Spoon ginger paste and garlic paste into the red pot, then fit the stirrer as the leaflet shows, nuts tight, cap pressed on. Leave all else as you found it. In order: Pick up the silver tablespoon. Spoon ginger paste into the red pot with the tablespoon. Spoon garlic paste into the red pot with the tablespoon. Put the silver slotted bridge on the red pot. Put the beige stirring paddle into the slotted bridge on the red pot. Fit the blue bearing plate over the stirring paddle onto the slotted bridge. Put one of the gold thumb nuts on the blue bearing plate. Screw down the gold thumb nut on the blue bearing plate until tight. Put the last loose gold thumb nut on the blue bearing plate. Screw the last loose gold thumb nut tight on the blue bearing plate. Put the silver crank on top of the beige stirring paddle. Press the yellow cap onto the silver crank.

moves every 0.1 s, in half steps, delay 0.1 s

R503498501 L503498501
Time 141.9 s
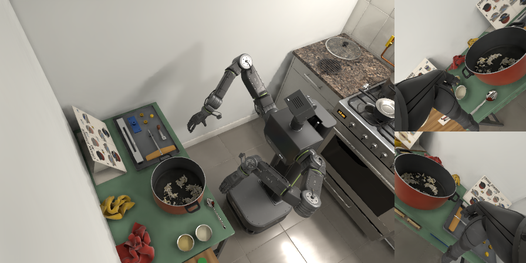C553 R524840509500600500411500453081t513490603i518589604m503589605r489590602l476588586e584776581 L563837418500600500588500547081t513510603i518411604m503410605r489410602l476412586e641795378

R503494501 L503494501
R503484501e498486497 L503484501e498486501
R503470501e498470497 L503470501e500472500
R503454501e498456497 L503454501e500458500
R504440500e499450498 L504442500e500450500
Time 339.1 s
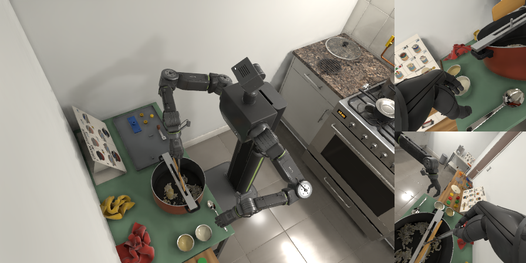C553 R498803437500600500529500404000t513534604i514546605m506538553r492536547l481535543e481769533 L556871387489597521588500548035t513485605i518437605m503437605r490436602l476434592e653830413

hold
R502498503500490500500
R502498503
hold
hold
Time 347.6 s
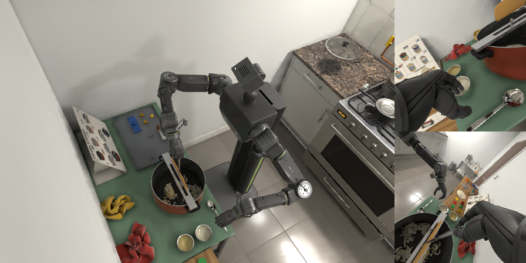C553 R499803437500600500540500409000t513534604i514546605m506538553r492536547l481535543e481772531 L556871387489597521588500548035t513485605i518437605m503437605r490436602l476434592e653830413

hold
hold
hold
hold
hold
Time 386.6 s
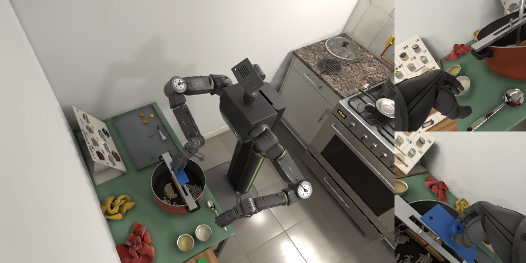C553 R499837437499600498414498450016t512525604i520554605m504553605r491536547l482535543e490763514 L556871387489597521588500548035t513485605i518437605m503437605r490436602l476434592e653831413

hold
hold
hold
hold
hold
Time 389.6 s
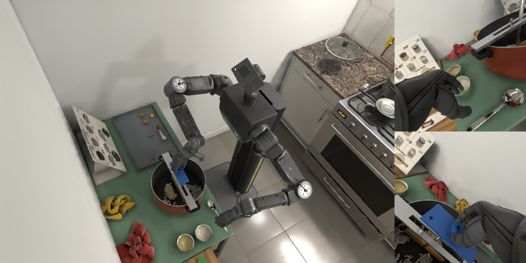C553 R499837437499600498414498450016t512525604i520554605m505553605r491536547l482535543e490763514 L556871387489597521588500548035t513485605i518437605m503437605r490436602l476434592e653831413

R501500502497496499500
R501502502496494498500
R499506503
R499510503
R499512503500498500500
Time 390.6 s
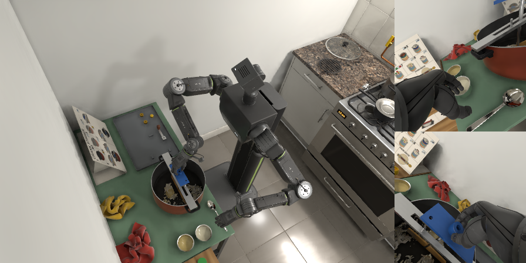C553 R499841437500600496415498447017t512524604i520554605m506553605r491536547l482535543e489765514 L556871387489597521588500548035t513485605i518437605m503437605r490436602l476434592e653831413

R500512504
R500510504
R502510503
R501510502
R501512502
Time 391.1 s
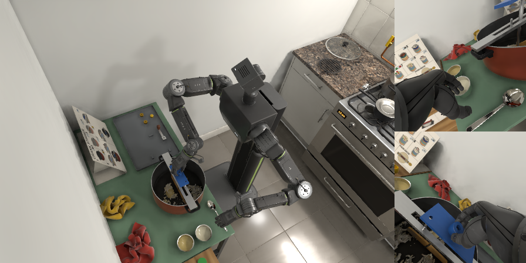C553 R499843437500600496415498447017t512524604i520554605m506553605r491536547l482535543e489767513 L556871387489597521588500548035t513485605i518437605m503437605r490436602l476434592e653831413

R499512503e501504495
R500512504e502504496
R500512504e501504497
R501512506t504520494m499492497e499508498
R501512506e498508497
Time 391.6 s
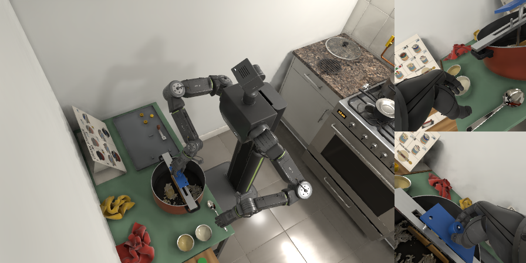C553 R498846437500600496415498447017t512524604i520554605m506553605r491536547l482535543e489768513 L556871387489597521588500548035t513485605i518437605m503437605r490436602l476434592e653831413

R501514506e498510497
R500514504e498508497
R500512504t501521493m500494497
R500508504
hold
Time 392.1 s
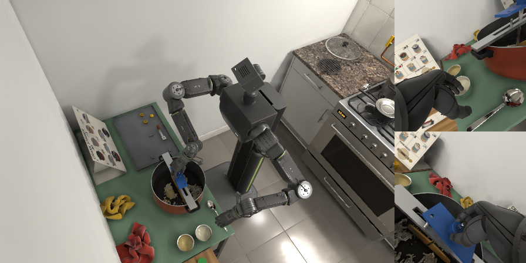C553 R498849437500600496415498447017t514524605i519554605m505552605r491536547l482535543e488770512 L556871387489597521588500548035t513485605i518437605m503437605r490436602l476434592e653831413

hold
hold
hold
hold
hold
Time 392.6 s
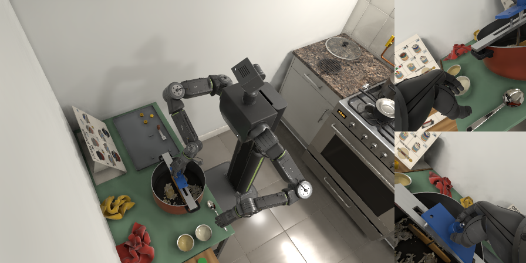C553 R498850437500600496415498447017t514524605i519554605m505552605r491536547l482535543e488770512 L556871387489597521588500548035t513485605i518437605m503437605r490436602l476434592e653831413

hold
hold
Rt500520492
R502500503
hold
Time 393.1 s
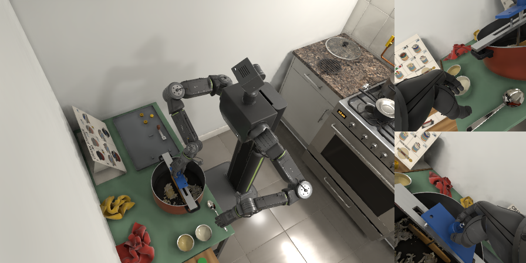C553 R498850437500600496415498447017t513524604i519554605m505553605r491536547l482535543e488770512 L556871387489597521588500548035t513485605i518437605m503437605r490436602l476434592e653831413

hold
hold
hold
hold
R499498503500498500500
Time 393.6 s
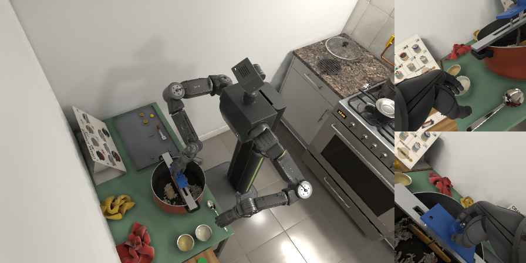C553 R498850437500600496415498447017t512524604i520554605m505553605r491536547l482535543e488771512 L556871387489597521588500548035t513485605i518437605m503437605r490436602l476434592e653831413

R499498503502494499500
R498500504503492498500t503520493m500492497
R499504505505492497500e495510507
R500506507503492498500e492518509
R501508506e491524508
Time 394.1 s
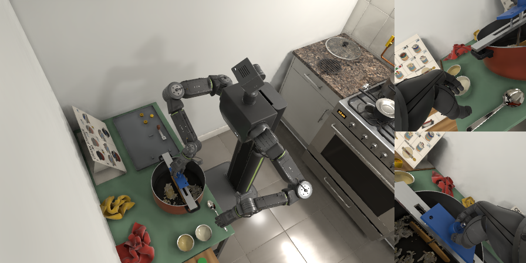C553 R498851438501600499418500443017t512524604i520554605m505553605r491536547l482535543e488771513 L556871387489597521588500548035t513485605i518437605m503437605r490436602l476434592e653831413

R500506504e491522505
R502506503500500500500
R502506503
R500508504
R500510504
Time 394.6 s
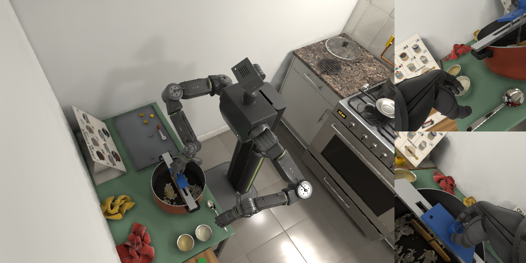C553 R498852438502600499418501442017t513524604i520554605m505553605r491536547l482535543e486775514 L556871387489597521588500548035t513485605i518437605m503437605r490436602l476434592e653830413

R499510503
R499512503
R500498504
hold
hold
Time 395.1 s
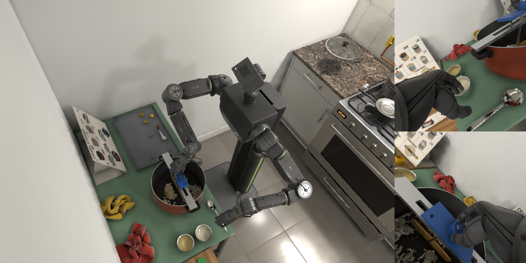C553 R498853438501600499418501442016t513524604i519554605m505552605r491536547l482535543e486776514 L557871387489597521588500548035t513485605i518437605m503437605r490436602l476434592e653830413

R501498502
hold
hold
hold
hold
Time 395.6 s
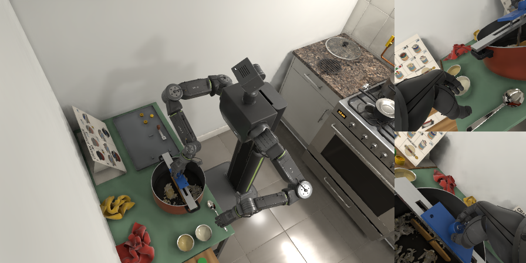C553 R498853438501600499418501442016t513524604i519554605m505553605r491536547l482535543e486775514 L556871387489597521588500548035t513485605i518437605m503437605r490436602l476434592e653830413

hold
hold
hold
hold
hold
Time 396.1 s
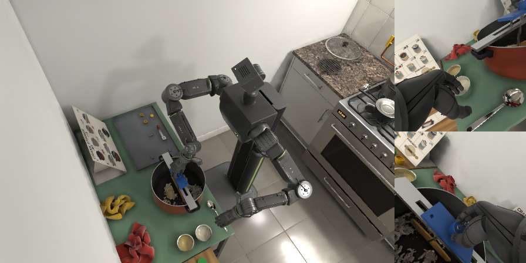C553 R498853438501600499418501442016t513524604i519554605m505553605r491536547l482535543e486775514 L556871387489597521588500548035t513485605i518437605m503437605r490436602l476434592e653830413

hold
hold
hold
hold
hold
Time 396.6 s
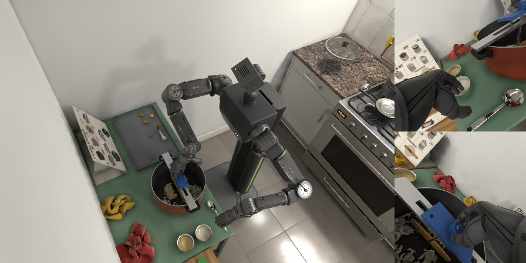C553 R498853438501600499418501442016t513524604i519554605m505553605r491536547l482535543e486775514 L556871387489597521588500548035t513485605i518437605m503437605r490436602l476434592e653830413

R499500503500502500500
hold
R499500503500504500500
R499500503500504500500
R499500503500506500500
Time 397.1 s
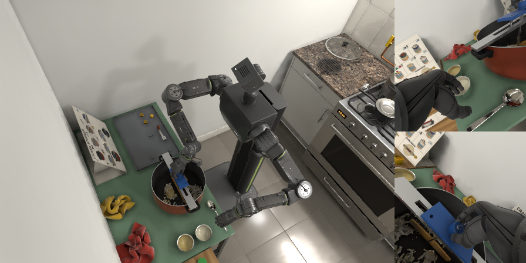C553 R498853438501600499418501443016t512524604i520554605m505553605r491536547l482535543e486776514 L557871387489597521588500548035t513485605i518437605m503437605r490436602l476434592e653830413

hold
R499500503500504500500
R499498503500504500500
R499500503500502500500
R502500503500498500500
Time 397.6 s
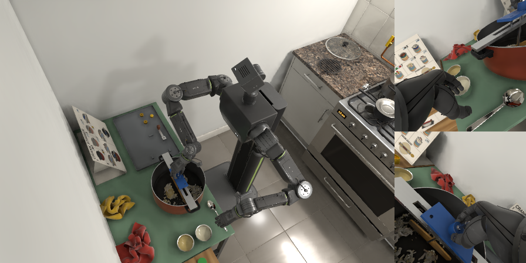C553 R498854438502600499416501446016t513524604i520554605m505553605r491536547l482535543e486776513 L556871387489597521588500548035t513485605i518437605m503437605r490436602l476434592e653830413

R502502503
R502500503500496500500
hold
hold
hold
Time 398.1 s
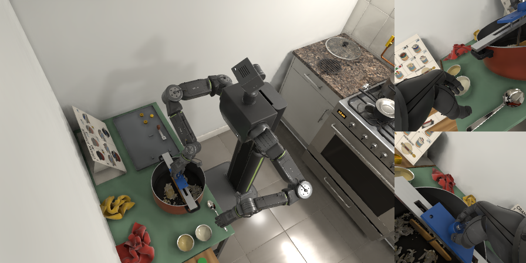C553 R498854438502600500417501444016t513524604i520554605m505552605r491536547l482535543e486776513 L556871387489597521588500548035t513485605i518437605m503437605r490436602l476434592e653830413

hold
hold
R500500504
R502504503
R502508503
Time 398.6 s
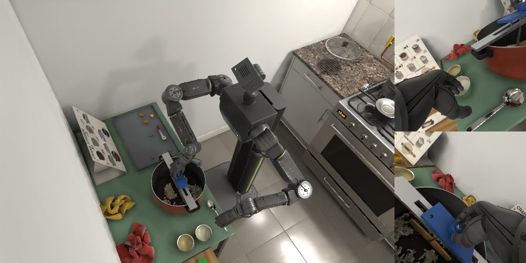C553 R498854438502600500417501444016t513524604i520554605m505552605r491536547l482535543e486776513 L556871387489597521588500548035t513485605i518437605m503437605r490436602l476434592e653830413

R502510503
R500510504
R500510504
R500510504
R501512502
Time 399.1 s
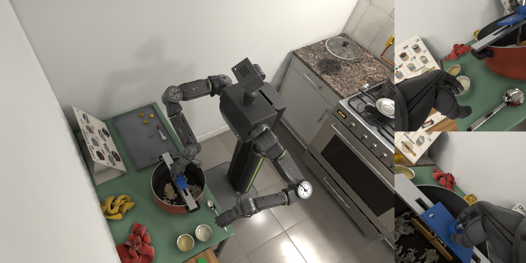C553 R498857438502600500417501444016t513524604i520554605m505552605r491536547l482535543e486778513 L556871387489597521588500548035t513485605i518437605m503437605r490436602l476434592e653830413

R499512503
R499508503
hold
R500498504
hold
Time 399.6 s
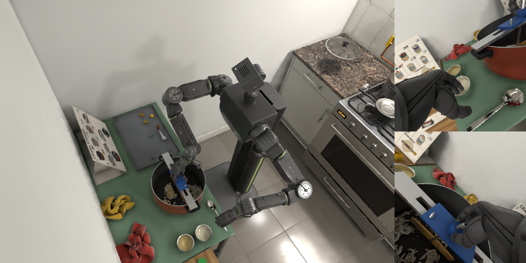C553 R498858438502600499417501444016t513524604i520554605m505552605r491536547l482535543e486779513 L557871387489597521588500548035t513485605i518437605m503437605r490436602l476434592e653830413

hold
hold
hold
hold
hold
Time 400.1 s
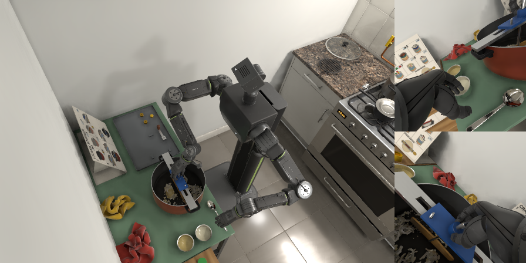C553 R498858438502600500417501444016t513524604i520554605m505552605r491536547l482535543e486779513 L557871387489597521588500548035t513485605i518437605m503437605r490436602l476434592e653830413

hold
hold
hold
hold
hold
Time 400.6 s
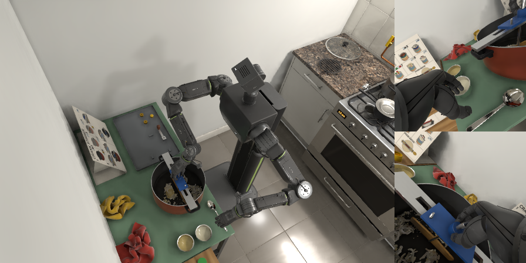C553 R498858438502600500417501444016t513524604i520554605m505552605r491536547l482535543e486779513 L557871387489597521588500548035t513485605i518437605m503437605r490436602l476434592e653830413

hold
hold
hold
hold
hold
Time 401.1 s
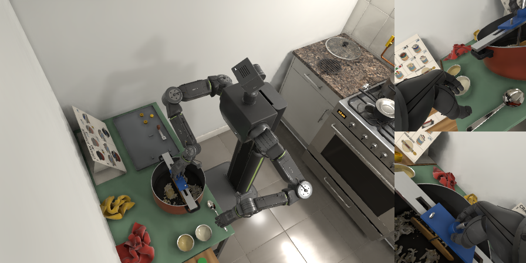C553 R498858438502600500417501444016t513524604i520554605m505552605r491536547l482535543e486779513 L557871387489597521588500548035t513485605i518437605m503437605r490436602l476434592e653830413

Rt501517495i499489497m500494498
Rt500507498i500495499m500497499
Rt500499500i499500500m500501500
Rt500499500i499501500
Rt500499500i499502500m500502500
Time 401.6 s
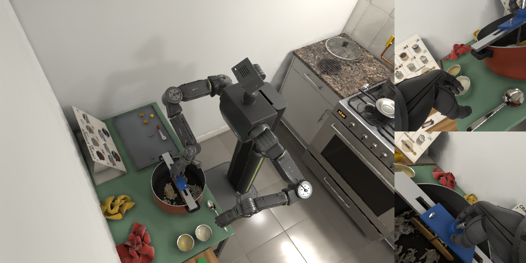C553 R498858438502600500417501444019t513522604i520555605m505553605r491536547l482535543e486779513 L556871387489597521588500548035t513485605i518437605m503437605r490436602l476434592e653830413

Rt500498500i500502500m500502500
Rt500496500i500504500m500505500
Rt500491500i500510500m500511500r500499504l501498502
Rt500491500i500510500m500512500r500499503l500499504
Rr500499506
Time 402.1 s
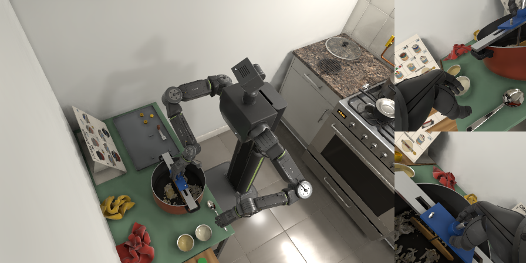C553 R498858438502600500417501444033t513516604i520563606m505561605r492535549l482534544e486779513 L556871387489597521588500548035t513485605i518437605m503437605r490436602l476434592e653830413

Rr500499504l500500502
Rr500499504l500500503
Rr500500502
Rr500500502
R501498502l501500502
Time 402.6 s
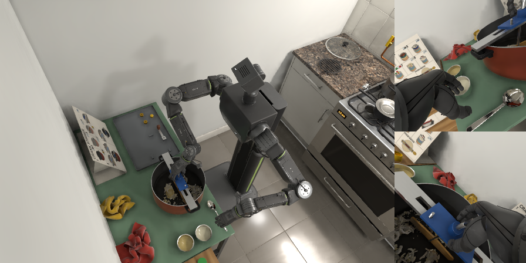C553 R498858438502600500417501444043t513511604i520568605m505567605r492534555l482533548e486779513 L556871387489597521588500548035t513485605i518437605m503437605r490436602l476434592e653830413

R501478502
R501452502
R499428503
R499418505
R494422513e499450526
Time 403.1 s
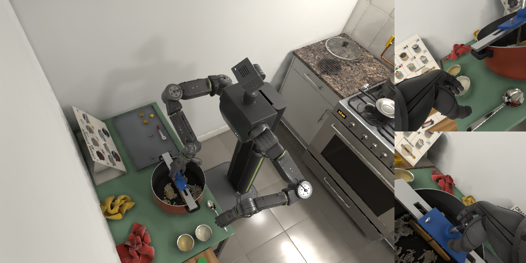C553 R498850438502600499417501444044t513511604i520568605m505567605r492534556l482533550e486776514 L556871387489597521588500548035t513485605i518437605m503437605r490436602l476434592e653830413

R490432527e497452534
R483452547500498500500
R475472565500496500500
R465494592
R455508614500496500500e472496613
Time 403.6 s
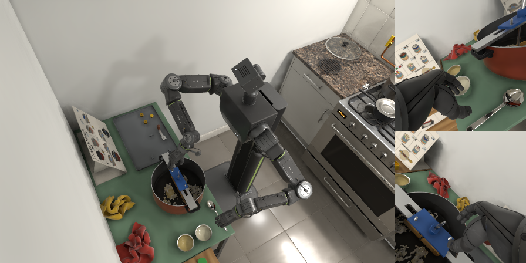C553 R494839446502600499418501443044t513511604i520568605m505567605r492534556l482533550e484767523 L557871387489597522588500548035t513485605i518437605m503437605r490436602l476434592e653831413

R448514627500496500500e476500627
R447514629501494502500e484502636
R447514629501494502500e494508642
R446516628503494501500e505514645
R449516628502496499500e516528652
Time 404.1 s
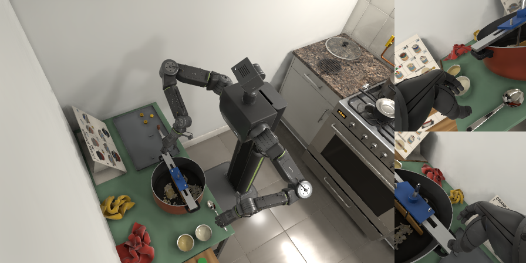C553 R484842472501600499420500440044t513511604i520568605m505567605r492534556l482533550e480767550 L556871387489597521588500548035t513485605i518437605m503437605r490436602l476434592e653830413

R451518632502496499500e528548661
R452520629500496500500e541566661
R448524627501496502500e554566651
R446530623501496502500e567566637
R447536625501496502500
